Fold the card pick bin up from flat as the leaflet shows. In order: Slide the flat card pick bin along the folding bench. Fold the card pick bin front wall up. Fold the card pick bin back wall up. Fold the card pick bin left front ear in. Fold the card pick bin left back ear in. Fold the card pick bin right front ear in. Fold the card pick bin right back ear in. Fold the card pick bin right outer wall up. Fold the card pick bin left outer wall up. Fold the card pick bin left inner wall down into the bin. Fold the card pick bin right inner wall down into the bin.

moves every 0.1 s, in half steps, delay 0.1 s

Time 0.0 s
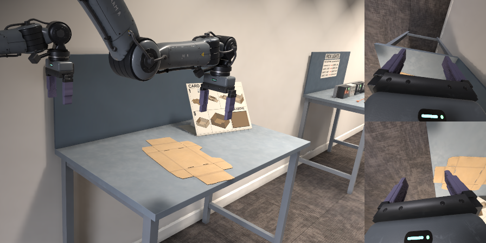C517 R534575513499600499428500569094e475525446 L403573523499600498427501568094e327537477

hold
B499496504
B497486514
B495473527
B493460539
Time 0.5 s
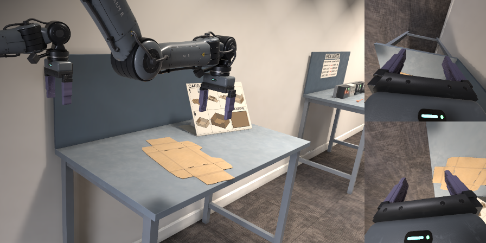C517 R534575514499600499426500567094e476525446 L403573520499600498425501566094e328537474

B492450549
B491444555
B491441558
B491441557
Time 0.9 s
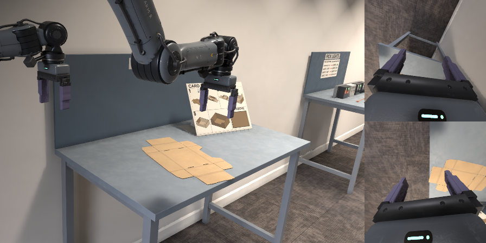C517 R536575518500600499416500555094e488525441 L406573503500600498416501554094e337537448

B492445553
B493453547
B494463537
B496476524
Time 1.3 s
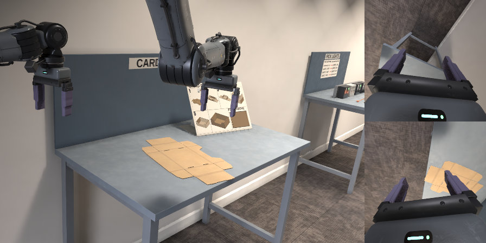C517 R538575521500600499409500541094e502525439 L411574487500600498408501540094e352537421

B498489511
hold
hold
hold
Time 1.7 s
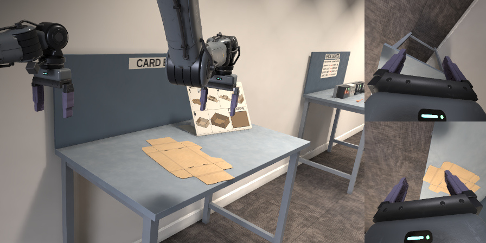C517 R538575522500600499408500538094e507525438 L412573484500600498407501537094e357537414

hold
hold
R507492513506488497460 L516490518509508493462
R517482528512476495460 L536480538521516486500
R529468543517464490460 L555470559526524483500
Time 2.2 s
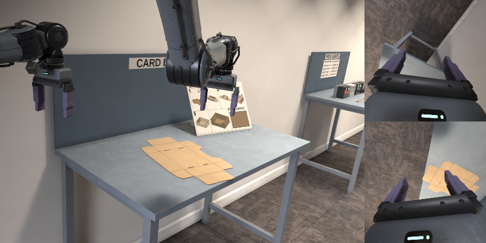C517 R538575524501600500406500535094e506525439 L413573486502600501408501540094e357537414

R536460552523454486500 L566462573527530485500
R540456558524450481460 L573458579527532489500
R540458558522450480460 L573458577525532491500
R538458556520450478500 L573456577524532495500
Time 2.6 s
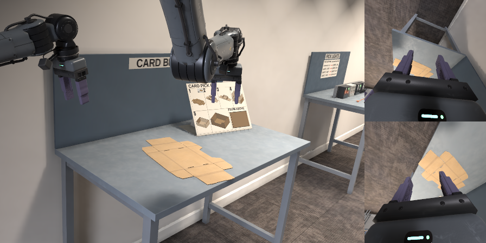C517 R546567535508598517400508503062e510522441 L427565500515597519419501559056e363540423

R540456556521450474500 L579454576524532495500
R540456556521452472500 L577454578524532497500
R540458554519454470500 L573456579524530499500
R538456556517454468500 L571456579524530501500
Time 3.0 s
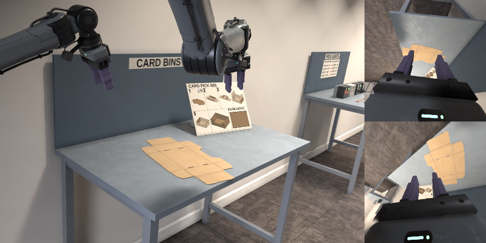C517 R555557548517592536409529469036e516518443 L444555517524592531436491576056e375542438

R536454556516456466500 L571456577524530501500
R536454556516458462500 L570456575524530501500
R536456556514458460500 L570456575525528503500
R538458556514460458500 L570456575525528505500
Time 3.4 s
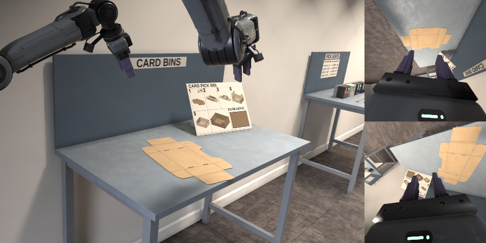C517 R563546561525581554436555447036e525511445 L460545534531586541455475586056e386540454

R536458556514464458500 L568456573523526506500
R529466545511472467500 L557464558519520504500
R522474534507480475500 L540474540515514504500
R512488517504490485500 L520488518508508503500
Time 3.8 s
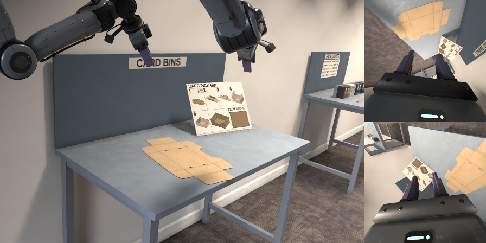C517 R571537574530567568471574439036e532503448 L475536549536580548473459587056e394534469

hold
R500500498500500500500
R500500500
L500500502
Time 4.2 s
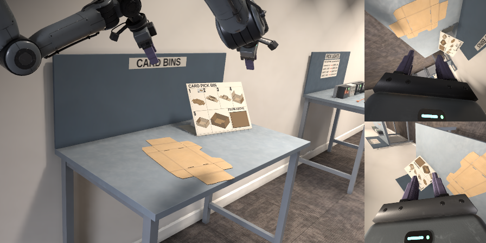C517 R572535576531564570478577439036e533501448 L478534551537579550477456587056e394532473

hold
Le501498506
Le498494516
Le494490523
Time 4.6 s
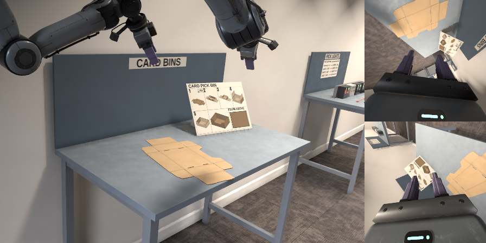C517 R572535576531564570478577439036e533501448 L478534552537578550477456587056e394532473

Le497486525
Le497484526
Le495482531
Le494480535
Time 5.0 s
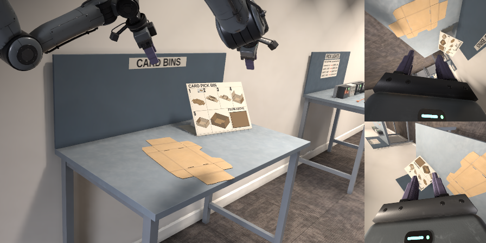C517 R572535576531564570478577440036e533501448 L478534552536578550476456586056e393529479

Le490476539
Le489472543
Le483466548
L500500500e477460551
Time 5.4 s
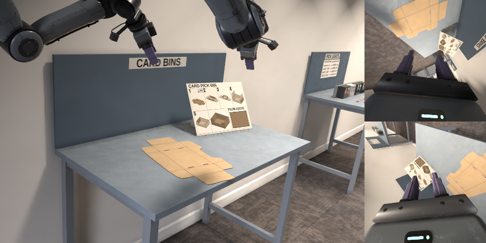C517 R572535576531564570478577440036e533501448 L478534552537578550476455586056e390524488

Le474454555
Le472448557
L500500500e470442556
Le471438551
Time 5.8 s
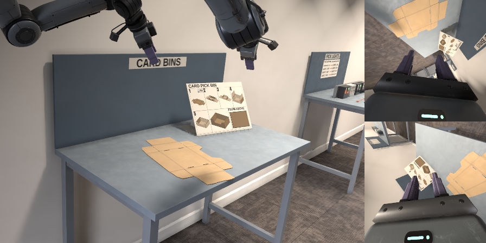C517 R572536576531564570478577440036e533501448 L478534552537578550476455586056e384514500

Le473434549
Le477430547
Le480426542
Le486424538
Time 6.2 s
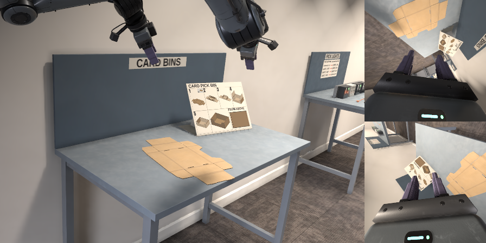C517 R572535576531564570478577440036e533501448 L478534552537578550476455586056e378499511

Le489422533
Le495422529
Le501420526
Le502436518
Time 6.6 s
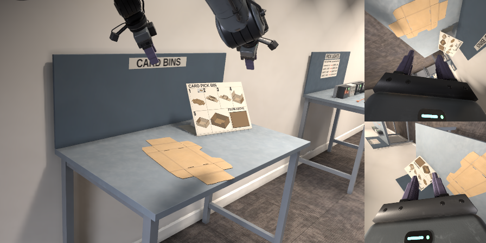C517 R572535576531564570478577440036e533500448 L478534552537578550476456586056e376482518

L498500500
hold
hold
hold
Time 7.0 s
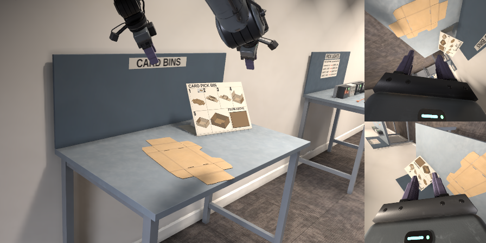C517 R572535576531564570478577440036e533500448 L478534552537578550476456587056e377474521

hold
Re508496499
Re520484498
Re526474499
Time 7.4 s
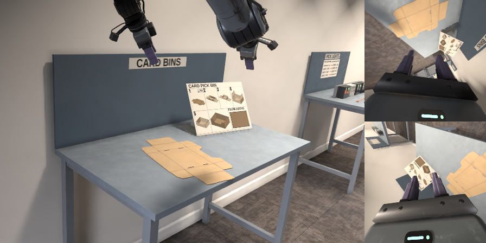C517 R572535576531564570478577440036e534500448 L478534552537579550476456587056e377474521

R500500500e526470499
Re524468501
Re522468502
Re520466502
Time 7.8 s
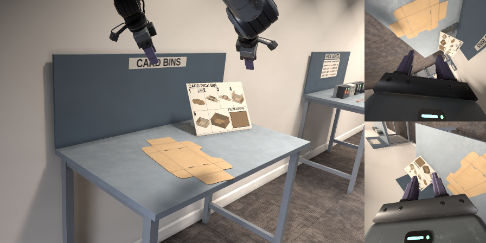C517 R572535576531564570478577440036e539494448 L478534552537578550476456587056e377474521

Re517466504
Re515466504
Re513466505
Re511464507
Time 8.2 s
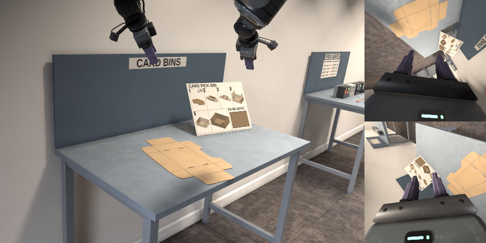C517 R572535576531564570478577440036e543487449 L478534552537578550476456587056e377475521

Re509464507
Re507466507
Re505466508
Re501466508
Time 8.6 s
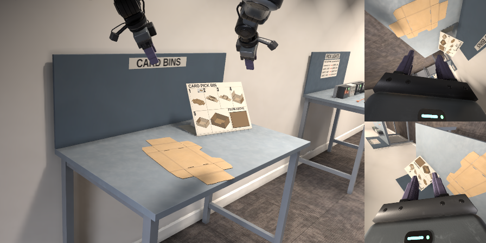C517 R572535576531564570478577440036e545479450 L478534552537578550476456587056e377475521

Re499466510
Re499466510
Re499474508 Le498496500
hold
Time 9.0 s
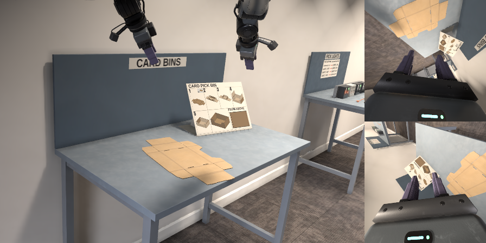C517 R572536576531564570478577440036e546472452 L478534551537579550476456587056e377475521

hold
hold
hold
R502500500
R502502500 L500502500
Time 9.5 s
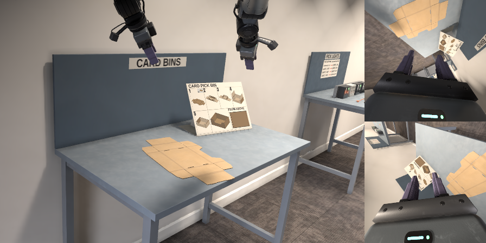C517 R572535576531564570478577440036e545470453 L478534552537578550477456587056e377474521

R500506500e500504500 L500506500e498506500
R498512500e500512500 L500514500e498514500
R500520500e502520500 L500520500e498520500
R502526500e502526500 L500524500e500526500
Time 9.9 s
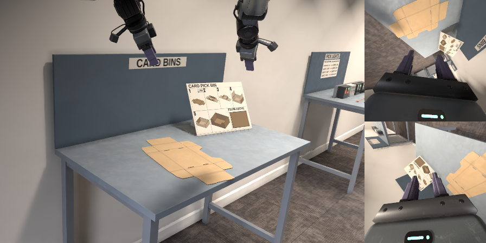C517 R572537576531564570478577440036e545471453 L478536552537578550477456587056e377475521

R500532500e502532500 L500530500e500532500
R500536500e500536500 L500538500e500536500
R500542500e498540500 L500544500e498540500
R500548500e496544502 L500548500e498544498
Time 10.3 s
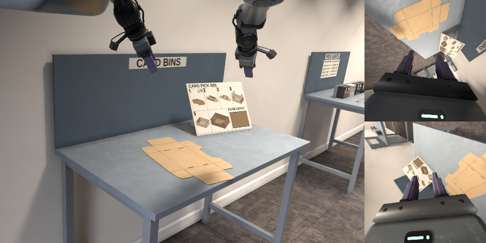C517 R572544576531564570478577440036e545478453 L478543552537578550476456587056e377482521

R500544500e498540500 L500544500e498540500
R498540500e500538500 L500540500e498538500
R498538500e500538500 L500536500e498538500
R500536500e500536500 L500534500e498534500
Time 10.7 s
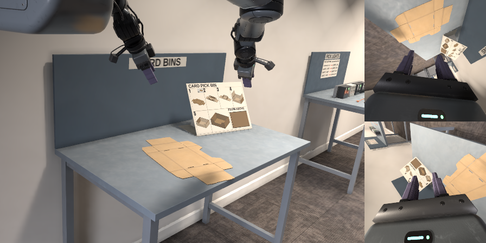C517 R572554576531564570478577440036e545487453 L478553552537578550477456587056e377491520

R500532500e502534500 L500534500e500534500
R500536500e502536500 L500536500e500536500
R500540500e500540500 L500540500e498540500
R500538500e500538500 L500538500e498538500
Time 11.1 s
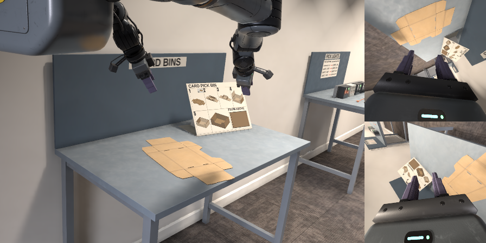C517 R572562576531564570478577440036e545496453 L478561552537578550476456587056e377499520

R500536500e500536500 L500536500e500536500
R500536500e500536500 L500536500e500536500
R500534500e502534500 L500534500e500534500
R500538500e500538500 L500536500e498538500
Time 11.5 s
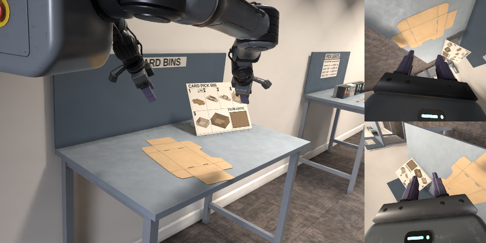C517 R572570576531564570478577440036e545504453 L478569552537578550477456587056e377508520

R500536500e500536500 L500536500e498536500
R500538498e500536500 L500538500e498534500
R500532500e500532500 L500534500e500534500
R500532500e500532500 L500532500e500534500
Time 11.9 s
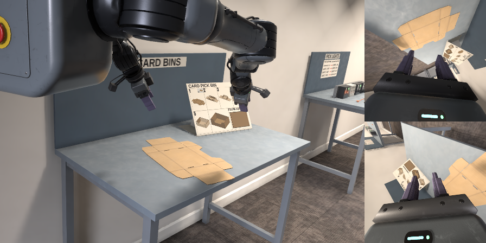C517 R572578576531564570478577440036e545512453 L478577552537578550476456587056e377516520

R500530500e500532500 L500530500e500532502
R500534500e500536500 L500534500e500534500
R500534500e500534500 L500534500e500534500
R500534500e500532500 L500532500e500532500
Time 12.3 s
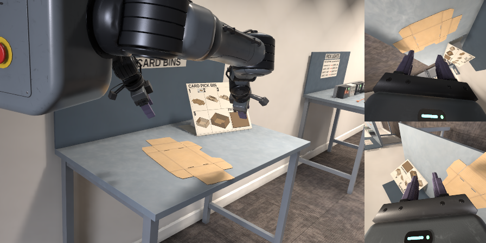C517 R572585576531564570478577440036e545519453 L478584552537578550477456587056e377523520

R500530502e502532500 L500530500e500532500
R500536500e500538500 L500538500e500538500
R500538500e500536500 L500538500e498536500
R500538498e500536500 L500536500e500536500
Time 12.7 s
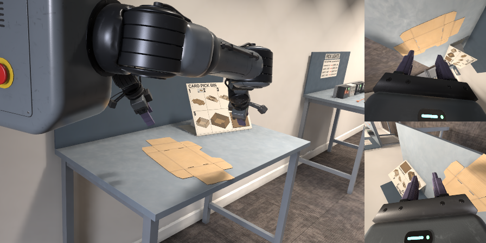C517 R572593576531564570478577440036e545527453 L478592552537578550477456587056e377531520

R500532500e502534500 L500532500e500534500
R500534500e500534500 L500534500e500534500
R500536500e500536500 L500536500e498536500
R500538500e500536500 L500536500e498536500
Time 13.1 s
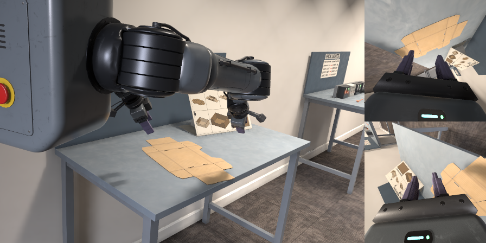C517 R572601576531564570478577440036e545535453 L478600552537578550477456587056e377538520

R500536500e500536500 L500536500e500536500
R500534500e500534500 L500536500e500534500
R500534500e500534500 L500534500e500534500
R500534500e500534500 L500534500e498534500
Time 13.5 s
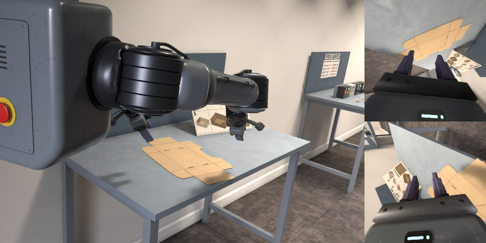C517 R572609576531564570478577440036e545542453 L478608552537578550476456587056e377546520

R500532500e500534500 L500532500e498534500
R500532500e500532500 L500532500e500532500
R500530500e502530500 L500532500e500530502
R500536500e500536500 L500536500e500536500
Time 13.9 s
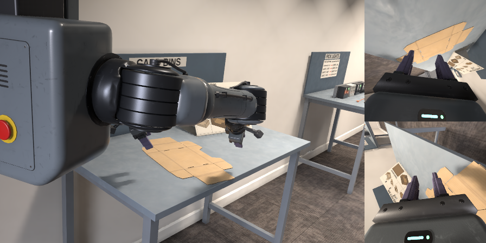C517 R572616576531564570478577439036e545550453 L478615552537578550476456587056e377554520

R500536500e500536500 L500534500e498536500
R500536500e500536500 L500536500e498536500
R500536500e500536500 L500538500e500536500
R500536500e500534500 L500534500e500534500
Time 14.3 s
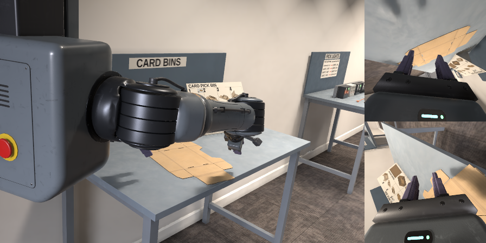C517 R572624576531564570478577440036e545558453 L478623552537578550477456587056e377562520

R500534500e500534500 L500534500e500534500
R500532500e500534500 L500534500e500534500
R500530500e502532500 L500530500e500532500
R500524500e504530500 L502522500e500530502
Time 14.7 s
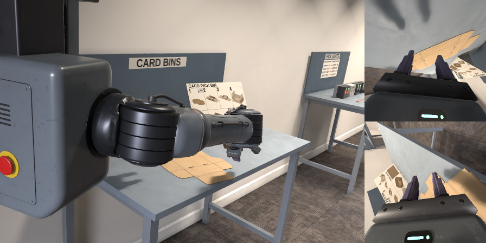C517 R572631576531564570478577440036e545565453 L478630552537578550477456587056e377569520

R500516500e504520498 L500514500e500520502
R502508500e502510500 L500508500
hold
hold
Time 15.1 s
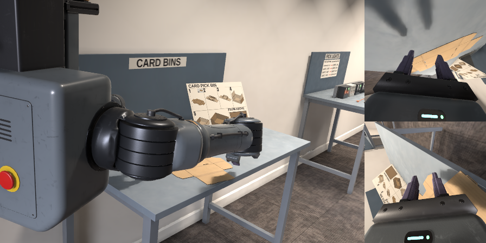C517 R572635576531564570478577440036e545570453 L478634552537578550476456587056e377574521

R497524492 L500504500498500502500
R496546484 L502504500496502504500
R497548486 L500504498497502506500
R497534494 L500504498497500506500
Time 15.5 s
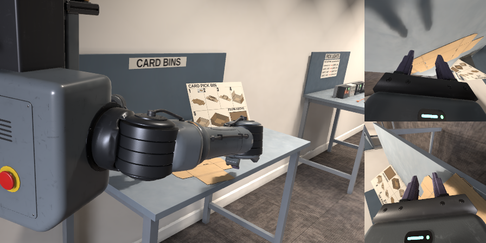C517 R572640574531564570478577439036e546572452 L478634552536580549478457587056e378574521

R496522498 L500504500499500506500
R494514497 L502504500499500506500
R480506486496496502500 L500506498497500508500
R465504472490492503500 L500504498497502508500
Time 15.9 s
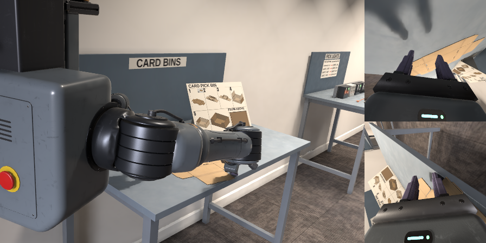C517 R571646573531564570478577440036e546575451 L478635551532582547480457588056e381573521

R454504465487488505500 L500504498497502506500
R445508460481486506500 L498504498499500506500
R439508460479484506500 L498504498499500506500
R438506464479484506500 L500504498497500506500
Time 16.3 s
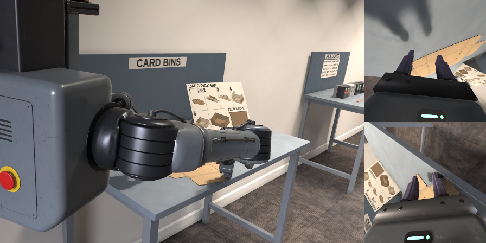C517 R561646566523572566481570431036e550572447 L478636551528585545483458589056e384572521

R438506466478484504500e497478508 L500506498497500508500
R435504471478484504500 L500504500497502506500
R435504473478484504500 L500504500499502506500
R431506473478484504500 L498504500499500508500
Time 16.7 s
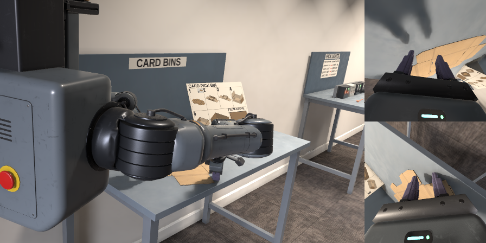C517 R547647559513582556488557419036e550568448 L478637551524587543486459590056e387571520

R429506477478484502500 L500504498497500506500
R434504481480484500500 L500502498497502506500
R442504486482486502500 L500502500499502506500
R461502490488490501500 L500504500499500506500e516482500
